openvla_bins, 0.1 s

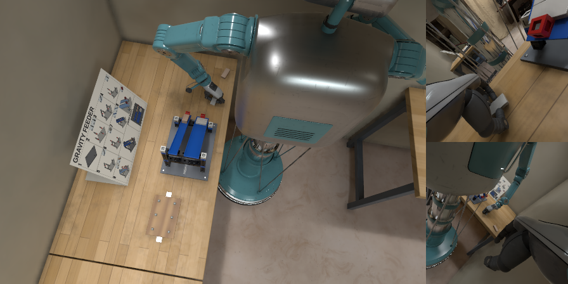R 458 -389 1212, -5 36 93, -100 -2 -4, 21, tips 15 22 125, 15 73 125, 6 43 74. L 5 -207 1454, -5 36 93, -93 -35 9, 11, tips 17 -28 106, 18 -64 108, 6 -44 69. Base. Camera 1282, 5 -36 -93

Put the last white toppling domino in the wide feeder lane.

128 128 128 128 128 128 58 128 128 128 128 128 128 128 128 128 128 127 127 128 128 128 24 128 128 128 128 128 128 128 128 128 128 128 128
